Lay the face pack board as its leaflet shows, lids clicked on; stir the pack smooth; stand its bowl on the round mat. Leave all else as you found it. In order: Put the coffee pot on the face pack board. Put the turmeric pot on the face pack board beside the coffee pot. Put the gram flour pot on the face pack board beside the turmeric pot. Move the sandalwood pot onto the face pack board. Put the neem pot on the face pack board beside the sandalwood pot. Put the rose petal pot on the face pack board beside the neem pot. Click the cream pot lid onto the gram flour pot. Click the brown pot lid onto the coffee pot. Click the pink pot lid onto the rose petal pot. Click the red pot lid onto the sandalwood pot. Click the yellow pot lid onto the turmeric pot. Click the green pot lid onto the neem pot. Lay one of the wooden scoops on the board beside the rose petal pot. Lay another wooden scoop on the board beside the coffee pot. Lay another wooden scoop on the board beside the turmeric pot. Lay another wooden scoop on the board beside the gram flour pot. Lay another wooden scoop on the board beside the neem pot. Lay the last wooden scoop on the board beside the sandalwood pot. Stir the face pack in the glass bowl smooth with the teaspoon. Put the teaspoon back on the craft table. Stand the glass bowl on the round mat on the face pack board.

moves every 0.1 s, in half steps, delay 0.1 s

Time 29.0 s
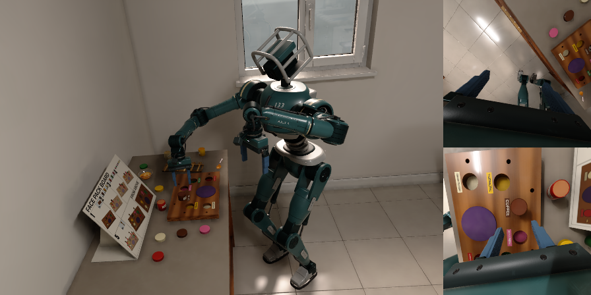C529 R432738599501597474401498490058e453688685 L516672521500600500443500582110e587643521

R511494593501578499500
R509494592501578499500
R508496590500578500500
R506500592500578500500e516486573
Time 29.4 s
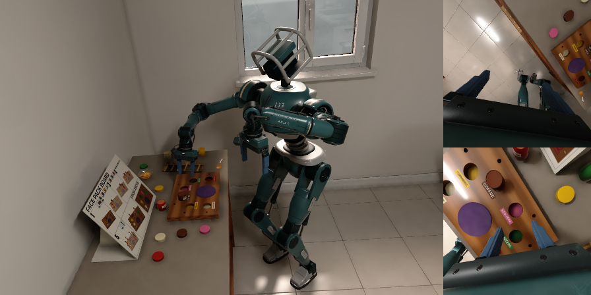C529 R434736618487596477410498543058e454688704 L516672521500600500443500582110e587643521

R508502593500578500500
R511504593500578497500
R511504593500578497500
R514504596500578500500
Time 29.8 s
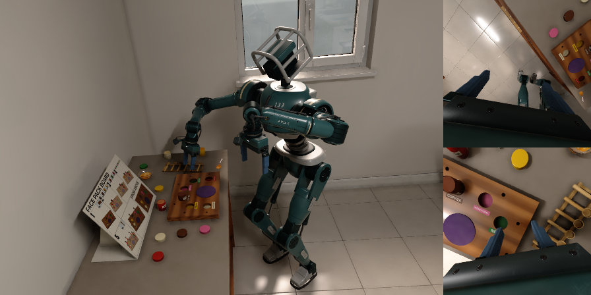C529 R436736636477596487447499585058e458685719 L516672521500600500443500582110e587642521

R514502599500578500500
R515502597500578500500
R514502596501578499500
R515506594501578499500
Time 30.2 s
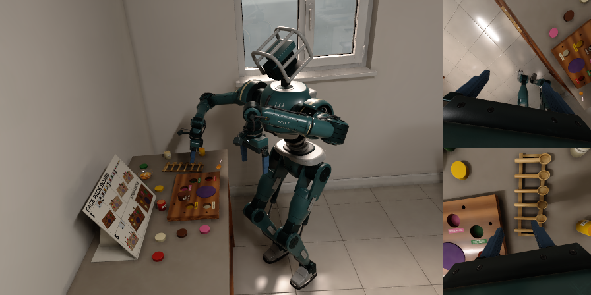C529 R438737656473596500500500600058e464682732 L516672521500600500443500582110e587642521

R518510594500576500500
R518512594500578500500
R516512596500578500500
R516512593501578499500
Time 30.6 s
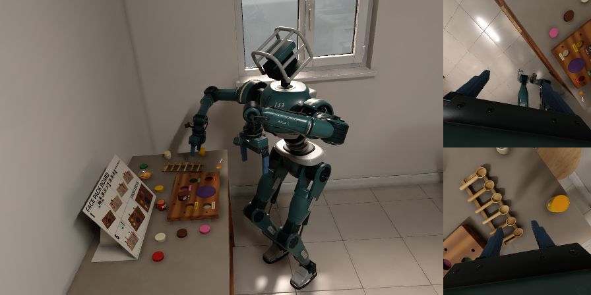C529 R441738676477596514553500585058e471676742 L516672521500600500443500582110e587642521

R519512593501576499500
R517512583500568500500
R514512569500560500500
R511508546500542500500
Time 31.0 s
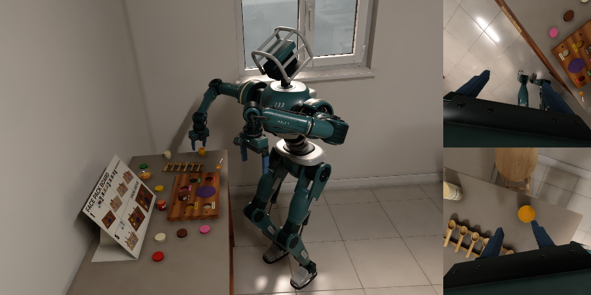C529 R444741695488596524589500546058e479667750 L516672521500600500443500582110e587642521

R508504530500526500500
R506502514500512500500
hold
hold
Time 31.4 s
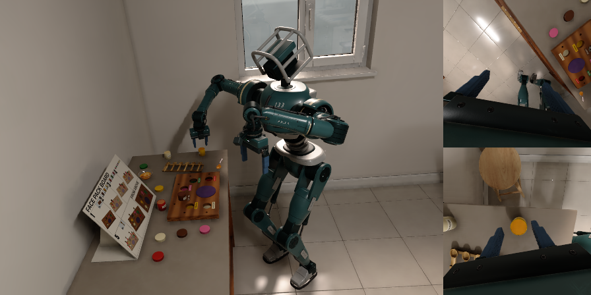C529 R446742703493596526597500525058e482663753 L516672521500600500443500582110e587642521

hold
R500510497
R500522497
R503536497
R503542500
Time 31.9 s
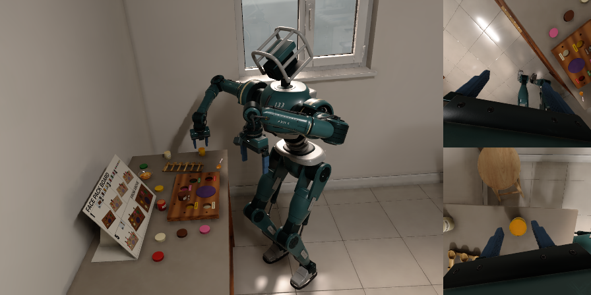C529 R446744702494596526597499525058e481664752 L516672521500600500443500582110e587642521

R503538500
R500526500
R500512500
hold
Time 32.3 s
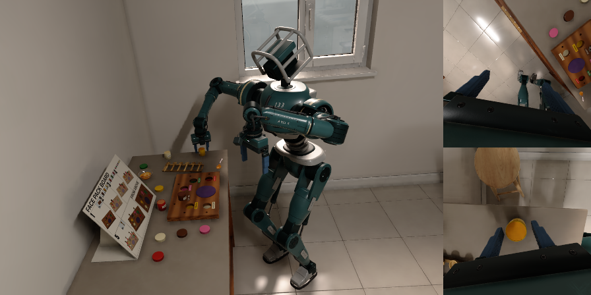C529 R447752702494596526597499525058e479667751 L516672521500600500443500582110e587642521

hold
R500500500500500500474
hold
hold
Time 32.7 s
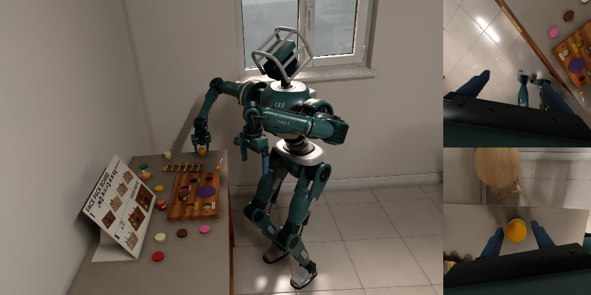C529 R447752702494596526597500525055e479667751 L516672521500600500443500582110e587642521

hold
hold
hold
R499500499500500500494
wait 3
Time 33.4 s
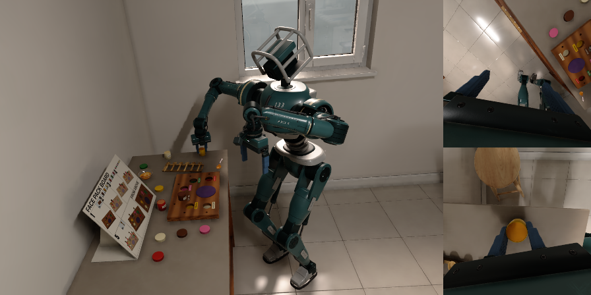C529 R447752702494596526597500525038e479668751 L516672521500600500443500582110e587642521

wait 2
R500488494500496500500
R498474484500490500500
R496460460500476500500
R493454435501458499500
R489456410500442500500
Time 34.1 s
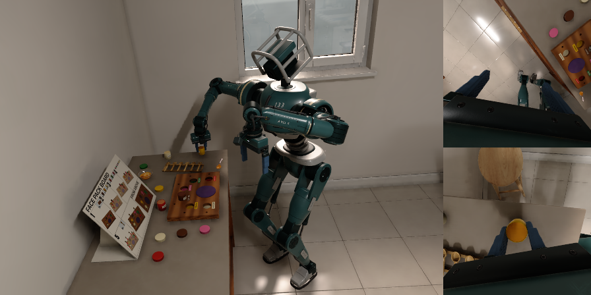C529 R446748698492596525594499533038e479668750 L516672521500600500443500582110e587642521

R488462394500432500500
R489466387500428500500e449544440
R490466386500428500500
R492470384500426500500
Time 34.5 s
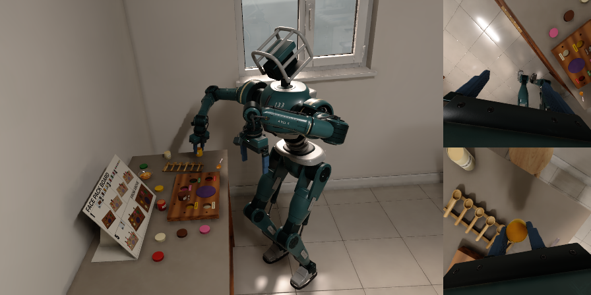C529 R444739678482596519570499572038e470677741 L516672521500600500443501582110e587642521

R493478383499426499500
R492484381500428500500
R493486380499428501500
R494490378499428501500
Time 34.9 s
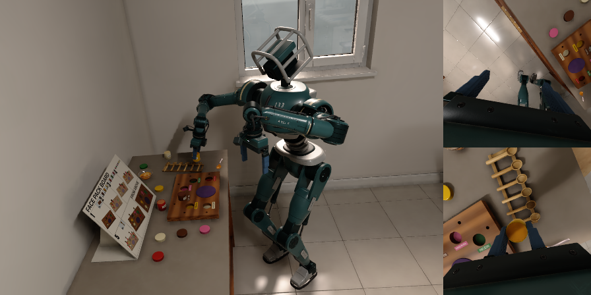C529 R443734653475596508524498597038e461684725 L516672521500600500443501582110e587642521

R493492380497428500500
R494494381499428499500
R497492378500426500500e478496416
R499494380499426501500e484494415
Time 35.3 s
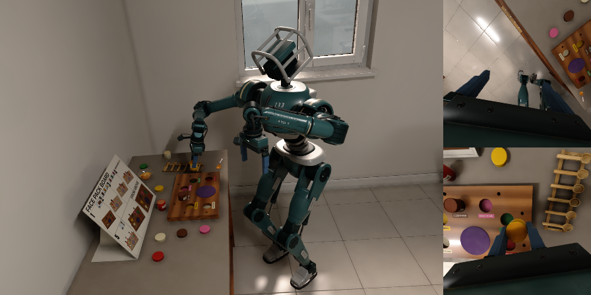C529 R442732628475597494472499596038e455688707 L516672521500600500443501582110e587642521

R497496381497428500500
R496506383499428499500
R494512381499428501500
R493518383499426501500
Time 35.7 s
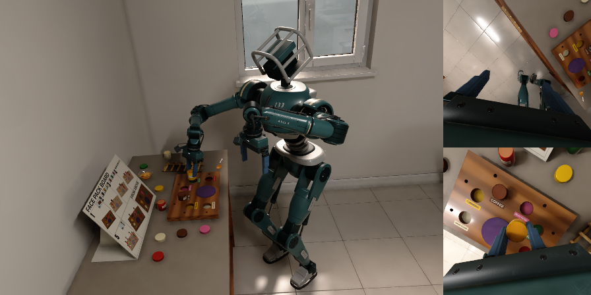C529 R442732603482597482428499569038e452687689 L516672521500600500443501582110e587642521

R492518384497428500500
R495522390499432499500
R496528400497438500500
R497538428499454501500
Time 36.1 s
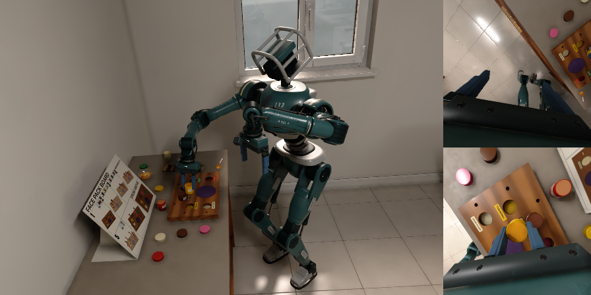C529 R441736580493597475403500525038e456686667 L516672521500600500443501582110e587642521

R496542458499474501500
R498536484499490499500
R498526496499496499500
R500514500
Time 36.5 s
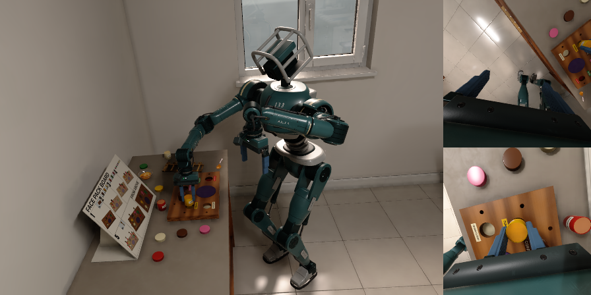C529 R441743569499596474400499502038e461687656 L516672521500600500443500582110e587642521

hold
hold
hold
hold
R500500503500500503500
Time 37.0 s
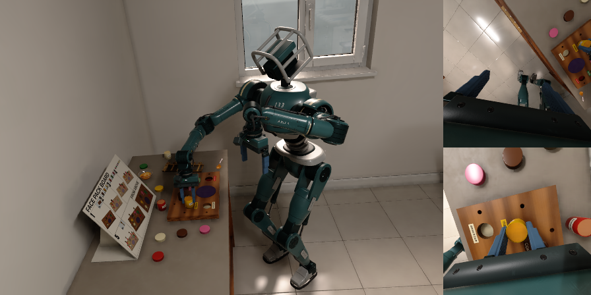C529 R441745569499596473400500501038e461688655 L516672521500600500443500582110e587642521

R500504503
R501506501
R501508499
R501508499
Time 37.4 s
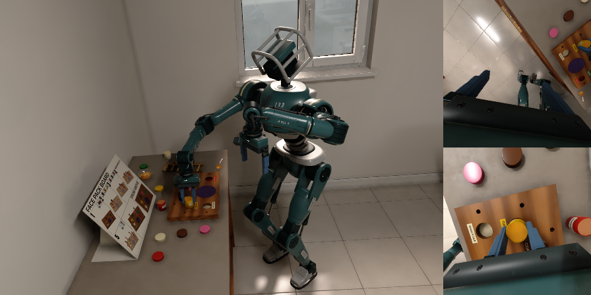C529 R441746570498596473400498501038e461689656 L516672521500600500443500582110e587642521

R500510500
R500510500
R500510500
R500508500
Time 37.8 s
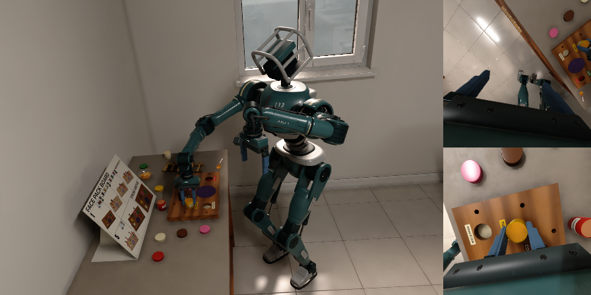C529 R441748570498596473400498501038e461689656 L516672521500600500443500582110e587642521

R500506500
R500504500
R501502501500500500520
hold
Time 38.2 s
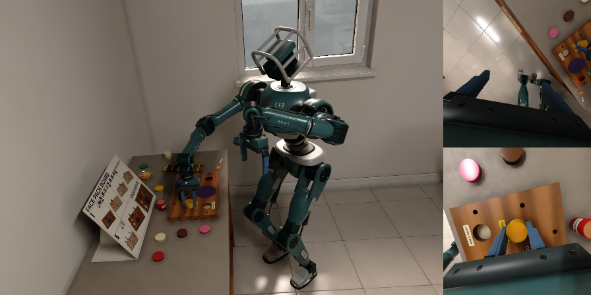C529 R441749569498596473400498501038e462690656 L516672521500600500443500582110e587642521

hold
hold
hold
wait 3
R497488500
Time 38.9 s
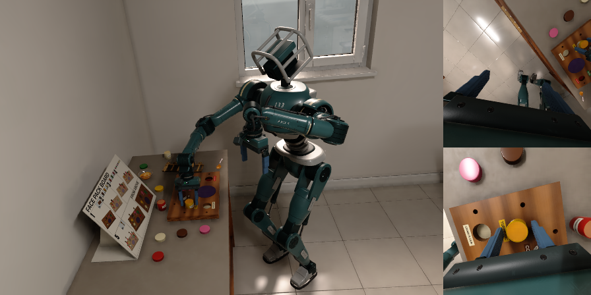C529 R441749570498596473400498501058e462690656 L516672521500600500443500582110e587642521

R497472503
R493456519
R487452537
R475460564
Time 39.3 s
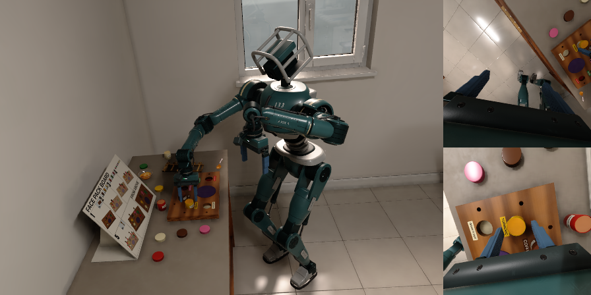C529 R440743572498596473400498501058e460688658 L516672521500600500443500582110e587642521

R469474587
R464484604
R464488610
R464490610
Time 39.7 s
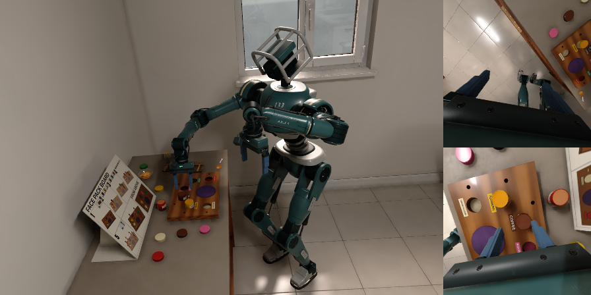C529 R434737590498596473400498501058e454686674 L516672521500600500443500582110e587642521

R461490607
R460494606
R460498608
R461500610
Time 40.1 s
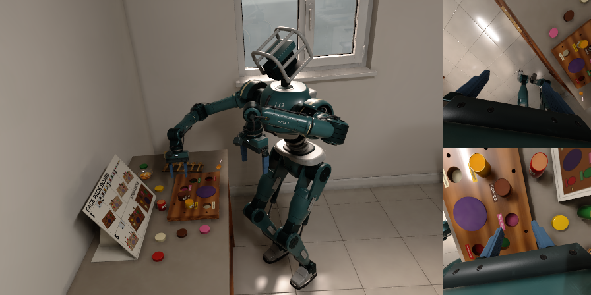C529 R426736613498596473400498501058e452685695 L516672521500600500443500582110e587642521

R461500610
R463504608
R463504608
R463504608501500499500
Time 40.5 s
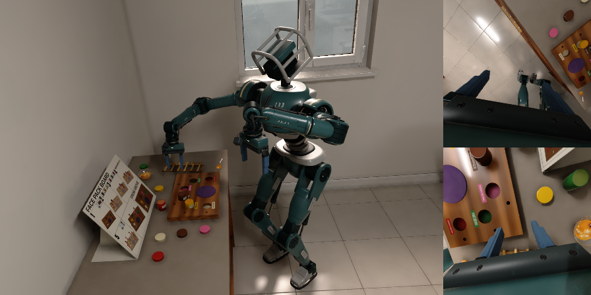C529 R418736636498596473400498501058e455683713 L516672521500600500443500582110e587642521

R463502608
R463504608
R462508613
R460512614
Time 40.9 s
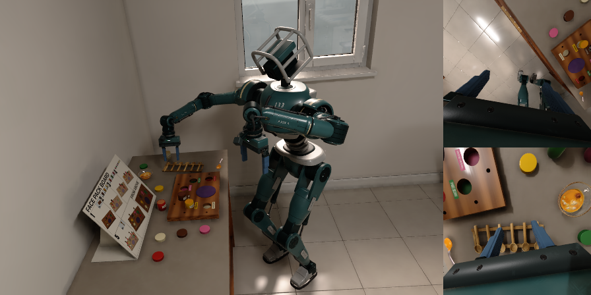C529 R410737658499596473400499501058e460680726 L516672521500600500443500582110e587642521

R460516614
R462516613
R463516608500498500500
R464516601
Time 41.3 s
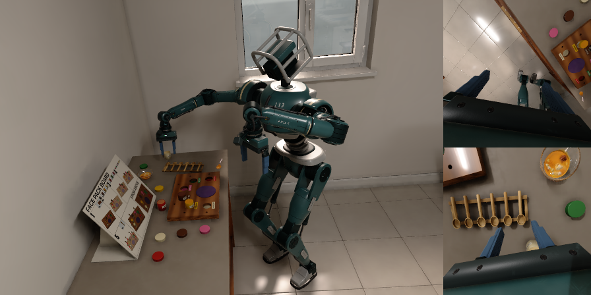C529 R402740682499596473400499501058e465678734 L516672521500600500443500582110e587642521

R468514588
R477508564
R485504539
R492502517
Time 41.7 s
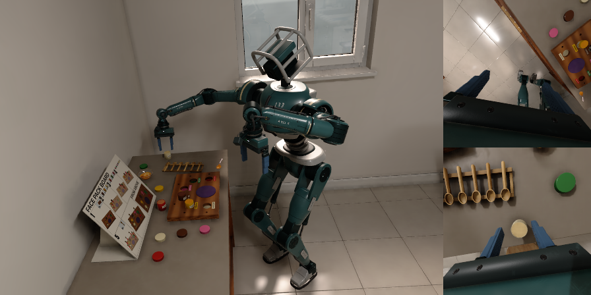C529 R396742698499596473400499500058e466678736 L516672521500600500443500582110e587642521

R497500506
hold
hold
R501510499
R504522498
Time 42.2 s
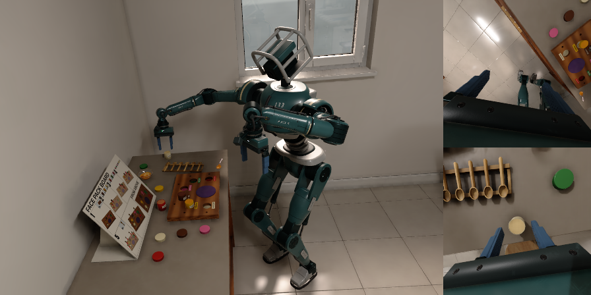C529 R396742699499596473400499500058e466678736 L516672521500600500443500582110e587642521

R504540498
R504546498
R503542500
R500526500
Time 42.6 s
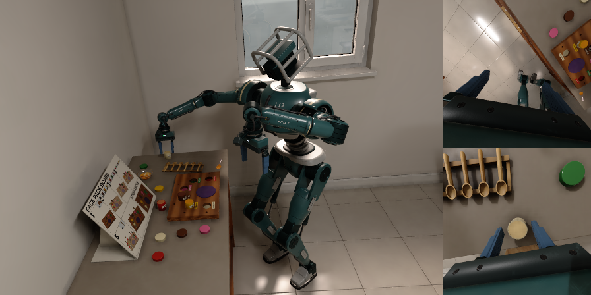C529 R396750699499596473400499500058e466680735 L516672521500600500443500582110e587642521

R500512500
hold
hold
R500500500500500500474
hold
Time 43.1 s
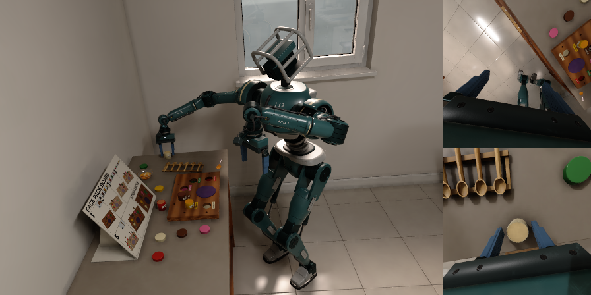C529 R396752699499596473400499500058e466681734 L516672521500600500443500582110e587642521

hold
hold
hold
hold
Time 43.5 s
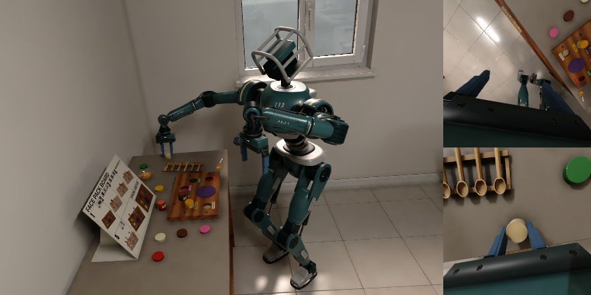C529 R396752699499596473400499500038e466681734 L516672521500600500443500582110e587642521

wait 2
R500490497
R504478490
R515468470500496500500
R526464447500494500500
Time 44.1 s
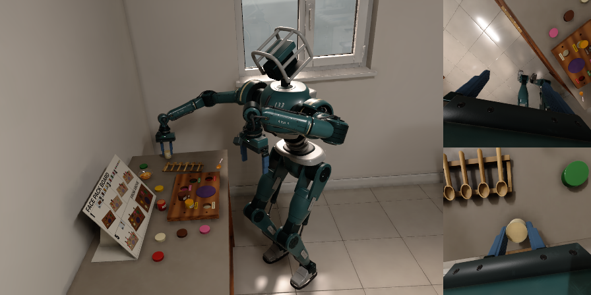C529 R397750698499596473400499500038e466680735 L516672521500600500443500582110e587642521

R539468421500492500500
R547472407501490499500
R553478398500488497500
R550482398499488499500
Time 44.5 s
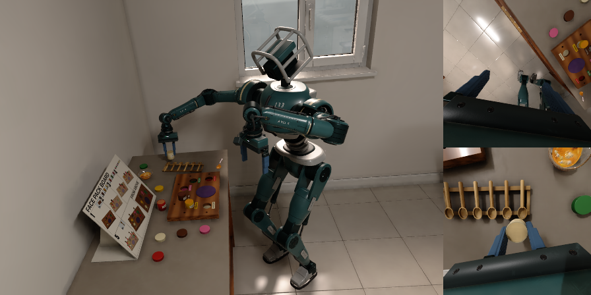C529 R405743681501597474400499494038e466679736 L516672521500600500443500582110e587642521

R551484394499488499500e482500475
R553484393500488500500e478506465
R556486393500488500500e476514458
R557492394499488499500e476518452
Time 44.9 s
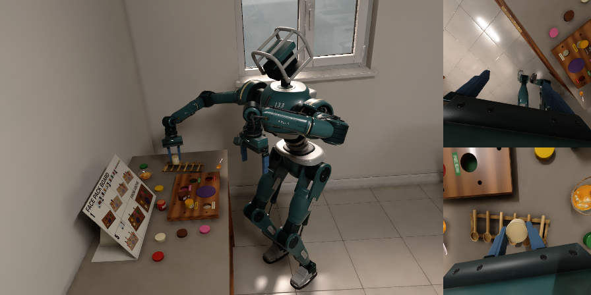C529 R416740659503597474401499485038e463679731 L516672521500600500443500582110e587642521

R554492394499488499500
R553490396500488500500
R551490397499488501500
R549494400499490501500
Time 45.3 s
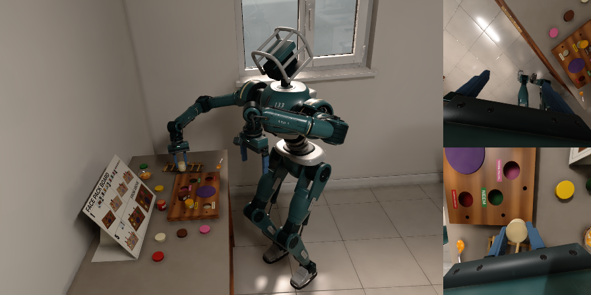C529 R427738638506597475403500477038e458683720 L516672521500600500443500582110e587642521

R549496397500490500500
R549496397500488500500
R550498396499488499500
R550498396499488499500
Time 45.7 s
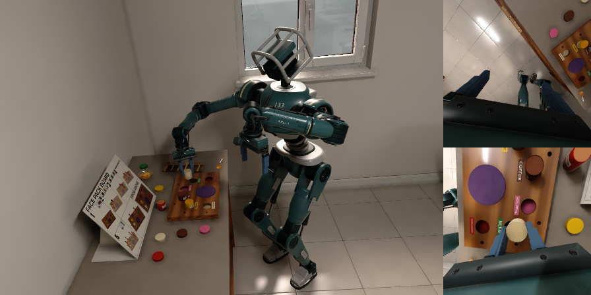C529 R438737617508596475405499469038e454687704 L516672521500600500443501582110e587642521

R551504397500488500500
R553508396499488501500
R550510393499490501500
R547510396500490500500
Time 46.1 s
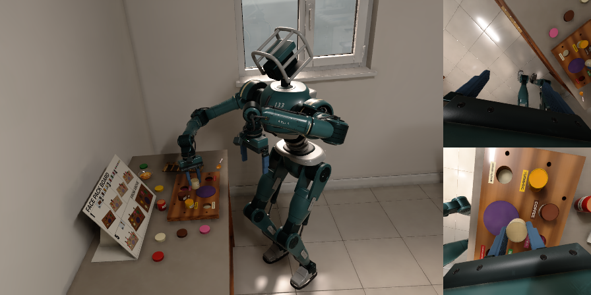C529 R448738595510596475408500461038e453689684 L516672521500600500443501582110e587642521

R547510398500488500500
R547510401499488501500
R541518417499492501500
R530524440499494501500
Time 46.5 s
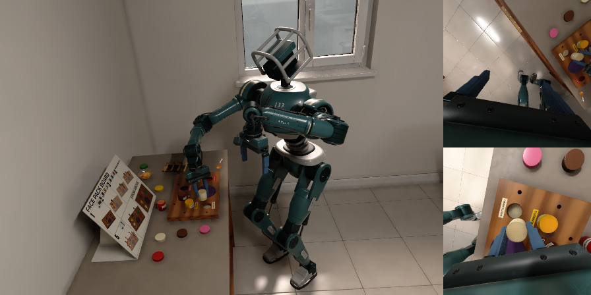C529 R458741574512596477411500453038e458689663 L516672521500600500443501582110e587642521

R516522469
R508516488
hold
hold
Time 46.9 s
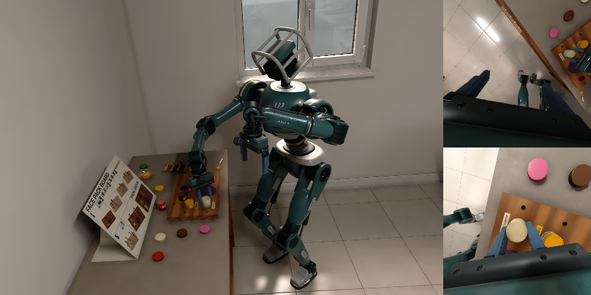C529 R461745568512596476412499452038e462690655 L516672521500600500443500582110e587642521

hold
R500500500
R500500500503500500500
R500502503
R500504503503500500500
R500508503
